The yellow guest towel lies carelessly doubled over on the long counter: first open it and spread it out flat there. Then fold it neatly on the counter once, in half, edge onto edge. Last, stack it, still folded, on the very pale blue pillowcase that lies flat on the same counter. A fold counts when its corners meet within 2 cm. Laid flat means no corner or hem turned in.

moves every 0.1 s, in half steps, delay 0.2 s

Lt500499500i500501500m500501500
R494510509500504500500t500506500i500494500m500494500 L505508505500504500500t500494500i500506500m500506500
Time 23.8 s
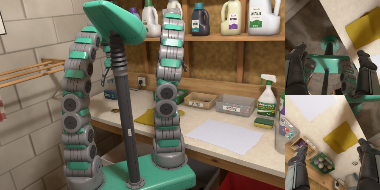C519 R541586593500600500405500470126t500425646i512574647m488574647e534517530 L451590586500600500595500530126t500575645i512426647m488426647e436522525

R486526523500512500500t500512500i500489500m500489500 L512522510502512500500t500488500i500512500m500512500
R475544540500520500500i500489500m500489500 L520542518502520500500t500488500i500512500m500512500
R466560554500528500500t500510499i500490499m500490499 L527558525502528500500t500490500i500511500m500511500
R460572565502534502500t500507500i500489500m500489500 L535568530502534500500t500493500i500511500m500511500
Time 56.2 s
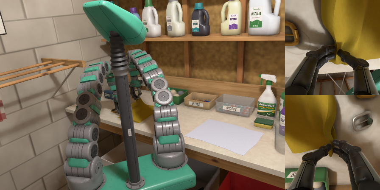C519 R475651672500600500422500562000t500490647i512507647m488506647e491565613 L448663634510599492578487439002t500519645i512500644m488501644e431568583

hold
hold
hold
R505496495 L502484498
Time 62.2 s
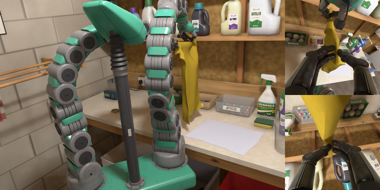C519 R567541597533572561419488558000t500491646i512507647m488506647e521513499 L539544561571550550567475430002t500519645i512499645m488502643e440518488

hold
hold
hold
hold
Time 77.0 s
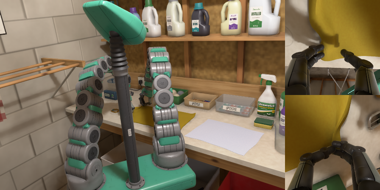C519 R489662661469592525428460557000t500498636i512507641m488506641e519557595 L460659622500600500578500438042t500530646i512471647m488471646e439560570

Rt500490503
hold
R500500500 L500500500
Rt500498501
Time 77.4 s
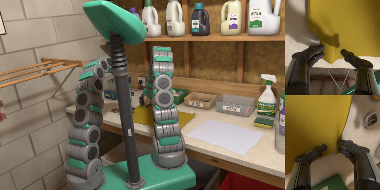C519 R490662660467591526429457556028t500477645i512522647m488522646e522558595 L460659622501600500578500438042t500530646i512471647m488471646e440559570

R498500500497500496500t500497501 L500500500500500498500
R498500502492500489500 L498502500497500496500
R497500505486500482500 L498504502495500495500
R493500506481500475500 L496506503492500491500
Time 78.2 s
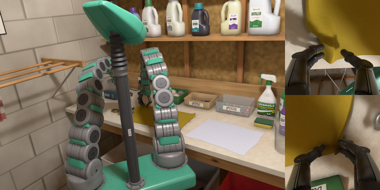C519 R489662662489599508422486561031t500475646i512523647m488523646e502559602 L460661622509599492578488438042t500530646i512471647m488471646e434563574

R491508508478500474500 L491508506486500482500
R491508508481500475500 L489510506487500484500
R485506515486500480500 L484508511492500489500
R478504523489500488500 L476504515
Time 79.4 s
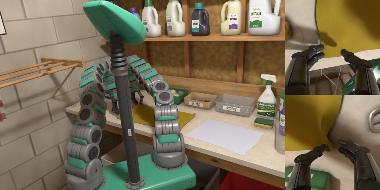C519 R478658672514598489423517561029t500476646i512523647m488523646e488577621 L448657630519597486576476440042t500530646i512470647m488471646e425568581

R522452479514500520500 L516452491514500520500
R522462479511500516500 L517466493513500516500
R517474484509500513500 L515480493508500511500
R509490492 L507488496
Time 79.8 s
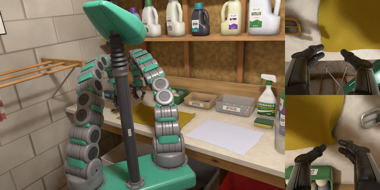C519 R482648668500600500421500562029t500476646i512523647m488523646e494561609 L451648628505600496578494438042t500530646i512470647m488471646e432558573

hold
L500500500500500500500
hold
hold
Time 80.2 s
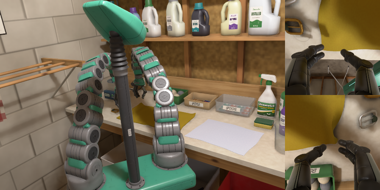C519 R482647667497600502421497562029t500476646i512523647m488523646e496559607 L452646628503600498579496438042t500530646i512470647m488471646e434556572

R497512495497500495500t500499500i500501500m500501500 L497500496t500501500m500499500
R492524491492500489500t500494500i500507500m500507500 L494500491t500507500i500494500m500493500
R493532487489500486500t500488500i500512500m500512500 L492500491t500509500i500491500m500491500
R501536484489500486500t500486500i500514500m500514500 L492500491t500508500i500492500
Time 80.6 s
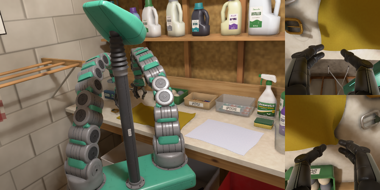C519 R482650666501600499421502562032t500475646i512524647m488524647e493561608 L451646627503600498579496438044t500531646i512470647m488470646e433556571

R509532484491500487500 L494502493
R515524483494500491500 L497502496
R517516484494500493500
R519508484492500491500
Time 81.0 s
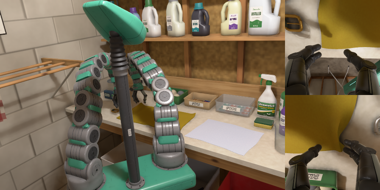C519 R484657662510599492422513561058t500461646i512537647m488537647e489566610 L450646626503600498579496438059t500539646i512462647m488463646e432555570

R519506484492500491500
R520508486494500491500
R516512489494500493500
R513516491495500495500
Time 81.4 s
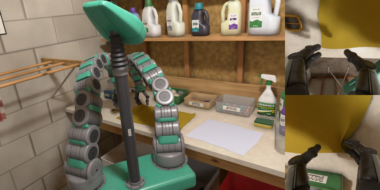C519 R488658659517598487423521561059t500461646i512538647m488538646e489567610 L450647626503600498579496438059t500539646i512462647m488463646e432555570

R507518494m500501500
R502516498
R500510500
R500506500
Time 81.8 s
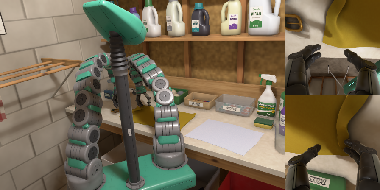C519 R490661657519597485424524560059t500461646i512538647m488537646e488569611 L450647625503600498579496438059t500539646i512462647m488463646e432555570

Rm500502501
hold
R502504498500500500500t500498500i500504500m500505501
R505508495508500511500t500492500i500511500m500512501
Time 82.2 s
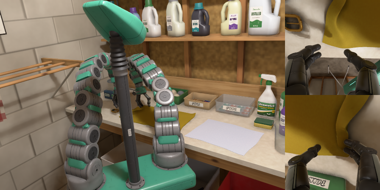C519 R490662657518597486424523560059t500461646i512537646m488537646e488569611 L450647625503600498578496438059t500539646i512462647m488463646e432555570

R511514492517502523500t500487500i500519500m500520500e524472458
R511514492520502527500t500483500i500526499m500528499
R509514494517500521500t500481500i500532497m500534496 L500500498
R500510498508500511500t500480499i500535494m500537493
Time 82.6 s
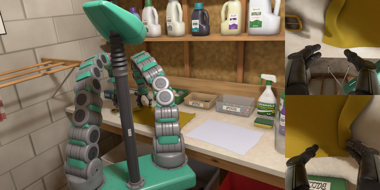C519 R491663656504600496422506562082t500449646i512549647m488549647e493563604 L450647626503600497578496438059t500539646i512462647m488463646e432555570

R496506503502500502500t500485499i500531492m500532491 L500500500
R495504503i500521494m500521493
R495502503t500494499i500503500m500509496
R496502503498500498500t500496499i500487506m500499501
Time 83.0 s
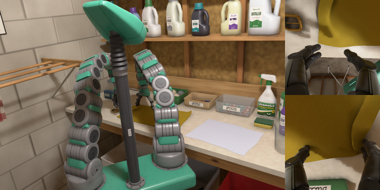C519 R491665657500600501421499562126t500430645i512587640m488588639e495562602 L450647625503600498579496438059t500539646i512462647m488463646e432555570

R497500505i500482507m500488506
R495500505t500500501m500483508
R495500505t500506502i500493503m500484508
R495500507t500512504i500492504m500484507
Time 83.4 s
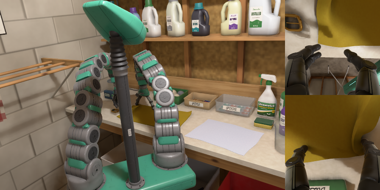C519 R490665658500600499422501562126t500426645i512575645m488583642e494563603 L450646625503600498579496438059t500539646i512462647m488463646e432555570

R495500507500500498500t500517504i500489504m500483506
R495500505t500516504i500488504m500484506
R495502505
R497504507t500507501i500495501m500489503
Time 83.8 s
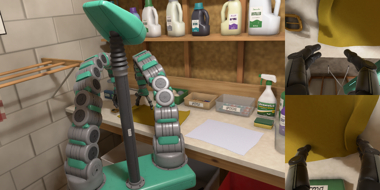C519 R489664659501600500421501562113t500438648i512565649m488572647e494563604 L450647625503600498579496438059t500539646i512462647m488463646e432555570

R497506507t500502500i500499500m500493502
R497506505t500499499i500502499m500496501
R497506505t500498499i500504499m500498500
R495506507t500497498i500504498m500499499
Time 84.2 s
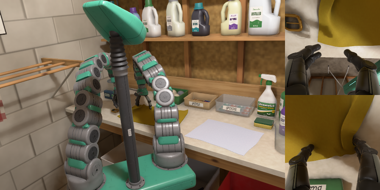C519 R488664660500600500421500562106t500441649i512562650m488567649e493564604 L450646625503600498579496438059t500539646i512462647m488463646e432555570

R495506507t500497498m500501499
R497506505
R497506505i500501499m500502499
Ri500501499
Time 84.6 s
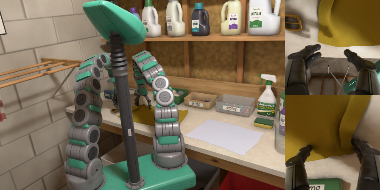C519 R487664661500600500421500562111t500437647i512566648m488565648e493564605 L450646625503600498579496438059t500539646i512462647m488463646e432555570

Rt500499499
R500504500
hold
Rt500493500i500502499m500504499
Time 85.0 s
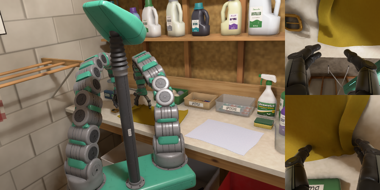C519 R486664661500600500421500562112t500437646i512566647m488566647e493565606 L450646625503600498579496438059t500539646i512462647m488463646e432555570

Rt500492500i500505499m500507499
Rt500493500m500507499
Ri500503500m500506499
Rm500504499
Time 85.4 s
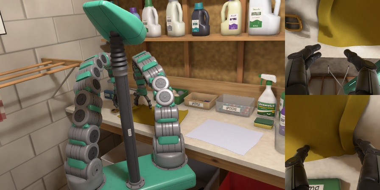C519 R486664661501600500421500562124t500429646i512570647m488571647e493565606 L450647625503600498579496438059t500539646i512462647m488463646e432555570

hold
R500502500t500504500i500497500m500499500
R498490500t500510500i500492500m500491501
R496474503t500512500i500488500m500487501
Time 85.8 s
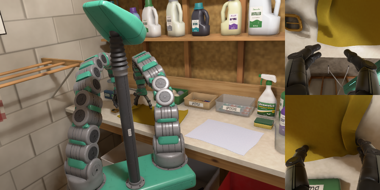C519 R486664661501600500421501562126t500429646i512571647m488573646e493565606 L450646625503600498579496438059t500539646i512462647m488463646e432555570

R492462512500500500500t500510500i500489500m500487501
R488458521t500506500i500489500m500489500
R483464528t500505500i500489500m500489500
R483476526t500504500i500489500m500489500
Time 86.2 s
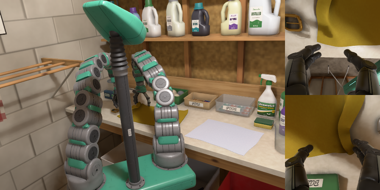C519 R484657664501600500421501562100t500441646i512558647m488559647e493563606 L450647625503600498579496438059t500539646i512462647m488463646e432555570

R487486519500500502500t500505500i500489500m500489500
Rt500507500i500496500m500490500
Rt500508500i500495500m500496500
R500500500t500508500m500496500
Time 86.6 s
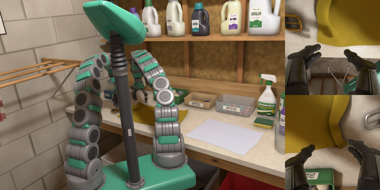C519 R482654668500600500421500562082t500447646i512546647m488547647e494564609 L450647625503600498579496438059t500539646i512462647m488463646e432555570

Rt500500499i500496500m500497500
Rt500511499i500488499m500487499
Rt500501500i500499500m500499500
R498504502t500504500i500498500m500498500
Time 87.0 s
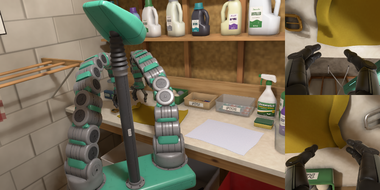C519 R482654668500600500421500562071t500453645i512541647m488541647e494564609 L450647625503600498579496438059t500539646i512462647m488463646e432555570

R494514509t500503500i500501500m500501500
R491524516502500502500t500509499i500492499m500492499
R493530514t500501500i500499500m500499500
R495528507t500501500
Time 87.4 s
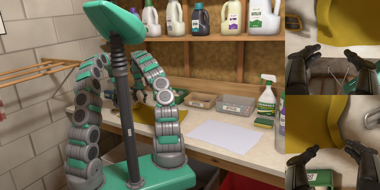C519 R481656670500600500422500562061t500460645i512538646m488538647e493566611 L450647625503600498579496438059t500539646i512462647m488463646e432555570

R498522502
R500518500500500502500
R500516500
R500516500
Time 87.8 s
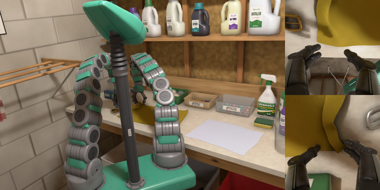C519 R480661671499600501421499562060t500460645i512538647m488538647e493569612 L450647625503600498579496438059t500539646i512462647m488463646e432555570

R502518498
R502516498
hold
hold
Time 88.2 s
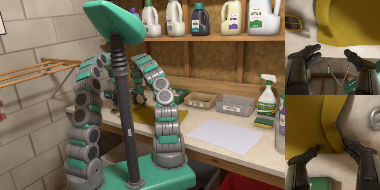C519 R480665670499600501422499562060t500461645i512538647m488538647e493570613 L450646625503600498579496438059t500539646i512462647m488463646e432555570

hold
hold
hold
hold
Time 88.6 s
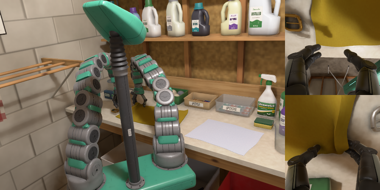C519 R480665670499600501421499562060t500461645i512538647m488538647e493570613 L450646625503600498579496438059t500539646i512462647m488463646e432555570

hold
R494496501492500489500t500502500i500498500m500498500
R490490502483500479500t500505500i500495500m500495500
R484488499483500477500
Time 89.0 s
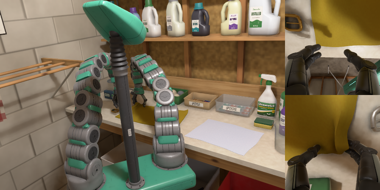C519 R480665670502600498422503562060t500461645i512538647m488538647e492572614 L450646625503600498578496438059t500539646i512462647m488463646e432555570

R481492496483500479500t500505500i500495500m500495500
R480492494486500482500t500505500i500495500m500495500
R482494493489500486500t500505500i500495500m500495500
R489492494492500491500t500505500i500495500m500495500e480518514
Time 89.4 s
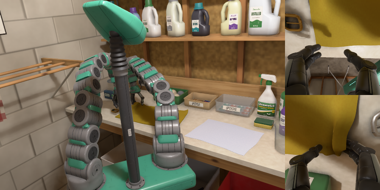C519 R477663669518597486424523560049t500466645i512532647m488533647e486581622 L450647625503600498579496438059t500539646i512462647m488463646e432555570

R493494497t500505500i500495500m500495500e484500503
R497494496t500505500i500495500m500494500e489492498
R500492498t500505500i500495500m500494500e493492497
R500492498t500505500i500495500m500494500e493490495
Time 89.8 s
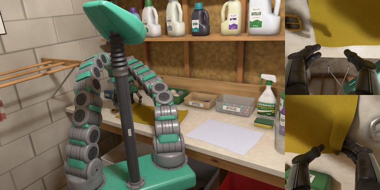C519 R475661668521596483425527560037t500472645i512527647m488527647e483582623 L450647625503600498578496438059t500539646i512462647m488463646e432555570

R502492500t500505500i500495500m500494500e495488495
R502492500502500502500t500505500i500495500m500494500e498486492
R502494498t500505500i500495500m500494500
R504494497505500505500t500505500i500495500m500494500
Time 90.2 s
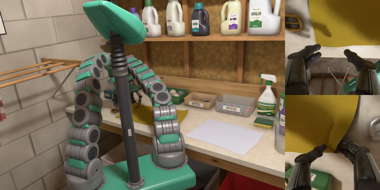C519 R476659668521596483424527560025t500478645i512521647m488520647e482580622 L450647625503600498579496438059t500539646i512462647m488463646e432555570

R502496500506500507500t500505500i500495500m500494500
R502496500506500507500t500505500i500495500m500494500
R500498500506500507500t500505500i500495500m500494500
R500500502505500505500t500505500i500495500m500494500
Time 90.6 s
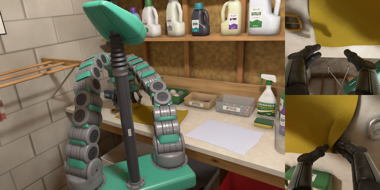C519 R476659668517598487423521561014t500484645i512516647m488514647e484575619 L450647625503600497579496438059t500539646i512462647m488463646e432555570

R498500500503500504500t500505500i500495500m500494500
R496498501t500505500i500495500m500494499
R496498503t500505500i500494500m500493499
R498500502t500505500i500494500m500494500
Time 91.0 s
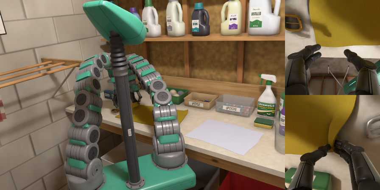C519 R476659668514598489423518561002t500490645i512510647m488508647e485574618 L450647625503600498579496438059t500539646i512462647m488463646e432555570

Rt500505500i500494500m500495500
Rt500506500i500493499m500496500
Rt500507499i500492498
Rt500510495i500490496m500493497
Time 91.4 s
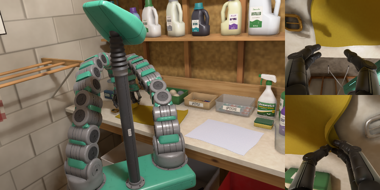C519 R475659668514598489423518561000t500492647i512508649m488502647e485574618 L450646625503600498579496438059t500539646i512462647m488463646e432555570

Rt500523487i500479490m500484491
Rt500532478i500471483m500476485
Rt500534477i500469483m500476485
hold
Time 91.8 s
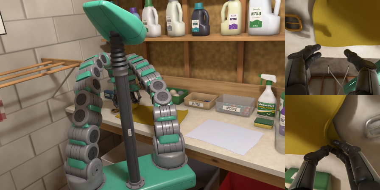C519 R475659668514598489423518561000t500493647i512508648m488498645e485574618 L450647625503600498579496438059t500539646i512462647m488463646e432555570

Ri500470483m500480487
hold
hold
hold
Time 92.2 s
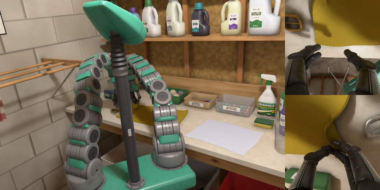C519 R475659668514598489423518561000t500494646i512508648m488496644e485574618 L450647625503600498579496438059t500539646i512462647m488463646e432555570

hold
hold
hold
hold
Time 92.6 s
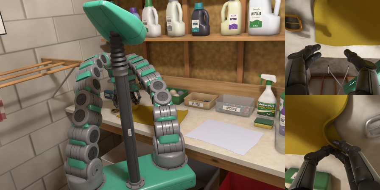C519 R475659668514598489423518561000t500495646i512508648m488496644e485574618 L450647625503600498579496438059t500539646i512462647m488463646e432555570

hold
hold
hold
hold
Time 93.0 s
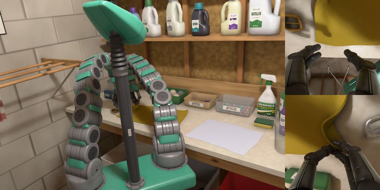C519 R475659668514598489423518561000t500495646i512508648m488496644e485574618 L450647625503600498579496438059t500539646i512462647m488463646e432555570

hold
hold
hold
hold
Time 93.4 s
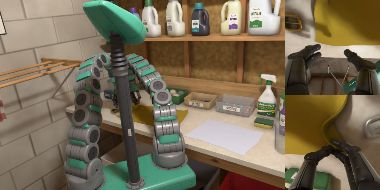C519 R475659668514598489423518561000t500496645i512508648m488496644e485574618 L450646625503600498579496438059t500539646i512462647m488463646e432555570

hold
Rt500530479
hold
Rm500481488
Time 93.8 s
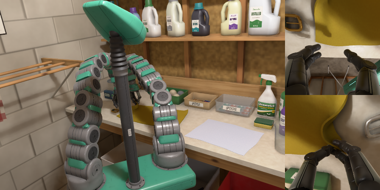C519 R475659668514598489423518561000t500496645i512508648m488495644e485574618 L450647625503600498579496438059t500539646i512462647m488463646e432555570

hold
R498494500
R495480503
R491470506
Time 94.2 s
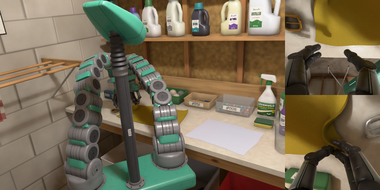C519 R475658668514598489423518561000t500496645i512508648m488495644e485574618 L450647625503600498579496438059t500539646i512462647m488463646e432555570

R490470510500500502500
R489472518505500505500
R488474523508500511500
R490482520509500513500
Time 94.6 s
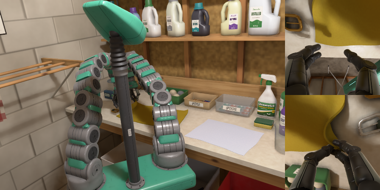C519 R473651671512599491423515561000t500496645i512508648m488495644e485572619 L450647625503600498579496438059t500539646i512462647m488463646e432555570

R493490518508500511500
R496496513506500507500
R499498506503500504500
hold
